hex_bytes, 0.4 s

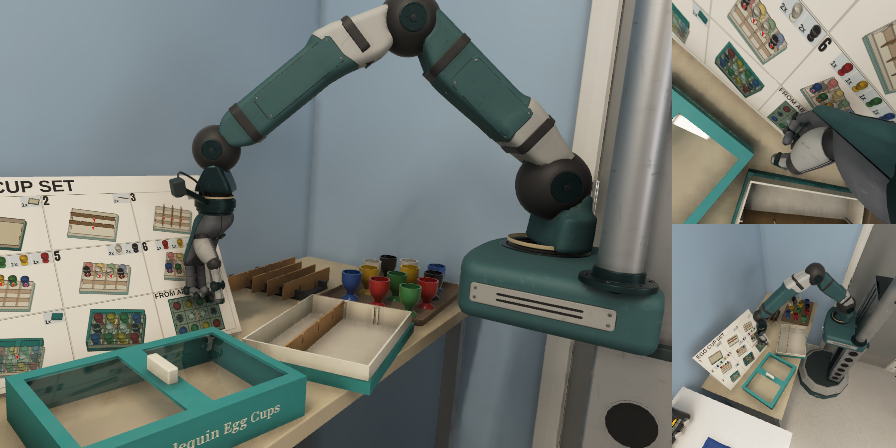R -174 266 814, 43 80 -43, -56 60 56, 8, tips 16 41 124, 23 61 99, 4 68 105. Base. Camera 354, 1 16 99, 100 -6 0

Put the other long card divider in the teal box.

78C8677B78007C27ADEAA800800800800800800800800800800800800
